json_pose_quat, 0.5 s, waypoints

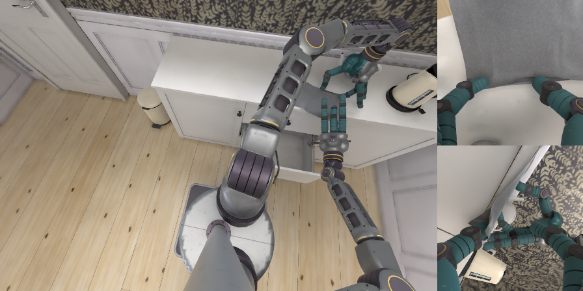R 487 688 895, 7 100 0, -53 4 85, 78, tips 0 -54 232, 37 164 206, 0 52 234, -37 164 206. L 490 861 894, -12 -6 -99, -95 30 10, 85, tips 0 58 232, 37 -161 210, 0 -55 234, -37 -164 206. Camera -36 62 1733, -8 36 -93, 98 19 0
{"right": {"position": [0.487, 0.688, 0.895], "rotation": [0.221, -0.171, 0.686, 0.672], "gripper": 0.078, "thumb": [0.000, -0.054, 0.232], "index": [0.037, 0.164, 0.206], "middle": [0.000, 0.052, 0.234], "ring": [-0.037, 0.164, 0.206]}, "left": {"position": [0.490, 0.861, 0.894], "rotation": [0.066, 0.592, -0.803, -0.012], "gripper": 0.085, "thumb": [0.000, 0.058, 0.232], "index": [0.037, -0.161, 0.210], "middle": [0.000, -0.055, 0.234], "ring": [-0.037, -0.164, 0.206]}}

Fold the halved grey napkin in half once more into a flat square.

{"right": {"position": [0.486, 0.689, 0.895], "rotation": [0.220, -0.172, 0.684, 0.674], "gripper": 0.079, "thumb": [0.000, -0.056, 0.232], "middle": [0.000, 0.053, 0.234], "ring": [-0.037, 0.164, 0.207]}, "left": {"position": [0.487, 0.856, 0.894], "rotation": [0.076, 0.639, -0.765, -0.019], "gripper": 0.086, "index": [0.037, -0.165, 0.206], "middle": [0.000, -0.055, 0.235], "ring": [-0.037, -0.164, 0.207]}}
